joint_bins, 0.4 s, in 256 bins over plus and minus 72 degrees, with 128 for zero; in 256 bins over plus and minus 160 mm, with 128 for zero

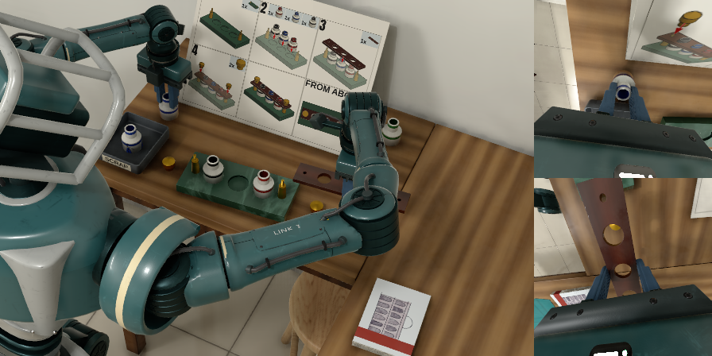R joints 98 45 -109 79 98 -78 -69, 539 -295 107, 0 0 -100, 98 20 0, 45. L joints 74 24 -76 59 74 -88 34, 590 184 49, 0 0 -100, 0 -100 0, 23. Torso joints 353. Base. Camera -505 -719 1412, 56 33 -76, 53 -85 2

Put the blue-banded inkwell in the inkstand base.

128 128 128 128 128 128 128 92 132 130 130 132 129 122 130 44 128 128 128 128
